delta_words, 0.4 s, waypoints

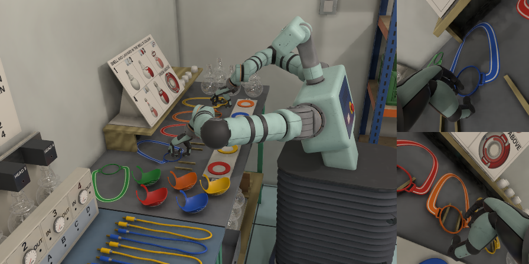R 72 746 1648, 0 100 0, -87 0 49, 27, tips 13 12 91, 13 67 91, 5 37 62. L -106 788 1292, 1 100 0, 100 -1 3, 9, tips 15 -24 91, 14 -55 92, 5 -36 62. Base. Camera 1596, -2 47 88, 100 5 0

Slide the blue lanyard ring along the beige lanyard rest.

R right 0 open 1t500500500i500500500m501500500 L down 10 tipaway 0 open 1t500500500i500500500m500500500 B500500500
